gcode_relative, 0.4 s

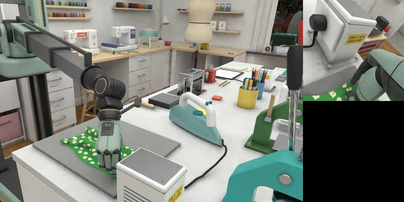R 968 -228 35, 8 6 -99, 57 -82 0, 8, tips 15 31 124, 16 63 125, 6 44 72, -10 41 65. Camera 1362 -622 450, -55 76 -35, 80 59 3

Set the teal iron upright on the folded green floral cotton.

G91 G1 X4.7 Y-7.8 Z0.4 A0.0 B0.0 C0.0 S11.5
M100 (thumb) -0.4 1.3 0.7
M100 (index) -0.1 -1.8 0.5
